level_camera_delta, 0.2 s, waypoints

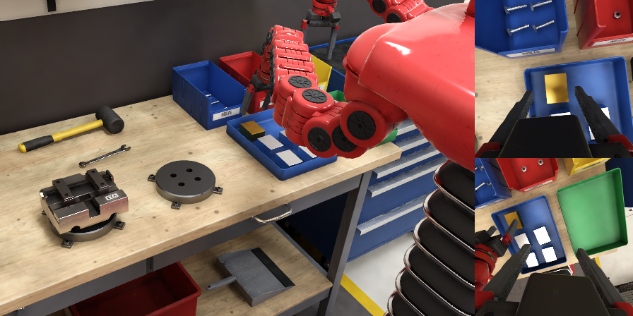R 299 702 1575, 0 100 0, 98 0 19, 80. L 134 882 1537, -16 96 25, 85 0 53, 71. Camera 989, 5 57 82, 100 -9 0

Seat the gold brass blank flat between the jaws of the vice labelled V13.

R512500507500503500500 L503508503501500500500
